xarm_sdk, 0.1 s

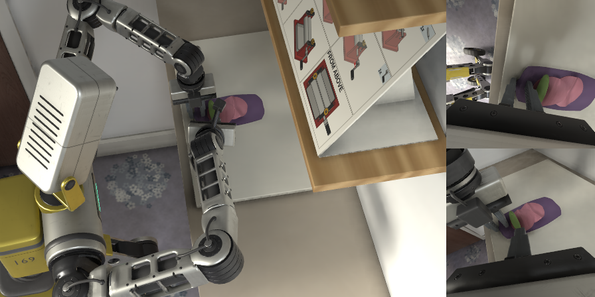R 425 191 907, 26 76 -60, 95 -32 0, 0. L 388 265 867, 4 0 -100, 100 -7 4, 20. Base. Camera 245 -801 2274, 11 55 -83, 97 -23 -3
right.set_servo_cartesian([424.8, 191.3, 906.6, 179.8, -52.9, 71.4])
right.set_gripper_position(0)
left.set_servo_cartesian([388.0, 264.9, 867.4, 177.9, -0.1, 86.1])
left.set_gripper_position(152)
base.move(0.0, 0.0, 0.0)

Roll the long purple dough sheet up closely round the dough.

right.set_servo_cartesian([424.9, 191.5, 906.4, 179.9, -52.9, 71.4])
right.set_gripper_position(3)
left.set_servo_cartesian([389.0, 265.0, 865.4, 177.9, -0.1, 86.1])
left.set_gripper_position(132)
base.move(-0.2, 0.0, 0.0)
